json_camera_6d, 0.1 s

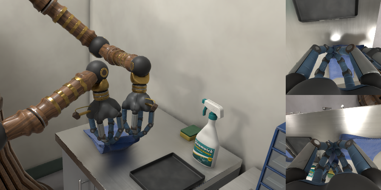R -135 179 1132, 11 94 34, 19 -35 92, 8, tips 0 -12 175, 10 -1 173, 0 15 175, -14 0 175. L -26 161 1188, -6 97 23, -19 21 -96, 6, tips 0 14 177, 14 -2 176, 2 -13 175, -15 0 176. Camera 735, 8 -90 -42
{"right": {"position": [-0.135, 0.179, 1.132], "rotation": [-0.977, 0.037, 0.211, 0.186, -0.350, 0.918], "gripper": 0.008, "thumb": [0.000, -0.012, 0.175], "index": [0.010, -0.001, 0.173], "middle": [0.000, 0.015, 0.175], "ring": [-0.014, 0.000, 0.175]}, "left": {"position": [-0.026, 0.161, 1.188], "rotation": [0.980, 0.101, -0.170, -0.188, 0.211, -0.959], "gripper": 0.006, "thumb": [0.000, 0.014, 0.177], "index": [0.014, -0.002, 0.176], "middle": [0.002, -0.013, 0.175], "ring": [-0.015, 0.000, 0.176]}}

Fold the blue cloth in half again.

{"right": {"position": [-0.152, 0.159, 1.153], "rotation": [-0.968, 0.113, 0.224, 0.186, -0.276, 0.943], "gripper": 0.000, "thumb": [0.000, 0.009, 0.161], "index": [-0.020, 0.000, 0.150], "middle": [0.000, -0.018, 0.150], "ring": [0.020, 0.000, 0.149]}, "left": {"position": [-0.042, 0.142, 1.208], "rotation": [0.981, 0.030, -0.193, -0.195, 0.127, -0.973], "gripper": 0.000, "thumb": [0.000, -0.010, 0.160], "index": [-0.020, 0.000, 0.150], "middle": [0.000, 0.018, 0.151], "ring": [0.020, 0.000, 0.150]}}
